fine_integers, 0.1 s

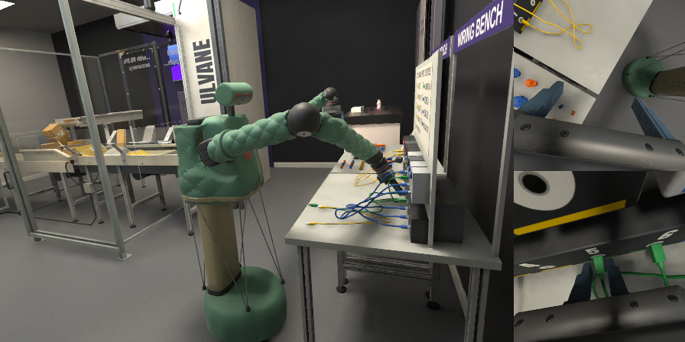R 893 7 897, 57 1 -82, 1 -100 -1, 24. L 517 460 1164, 13 -40 -91, -95 -32 0, 110. Base. Camera 860 -1398 1374, -42 87 -24, 91 41 -10
89345,709,89686,-29927,-57,-9287,2379,51718,46003,116418,23061,-16600,5095,11000,0,0,0

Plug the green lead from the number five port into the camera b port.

87289,691,90896,-29776,-727,-9379,2379,51718,46005,116414,23057,-16598,5102,11000,1,0,0
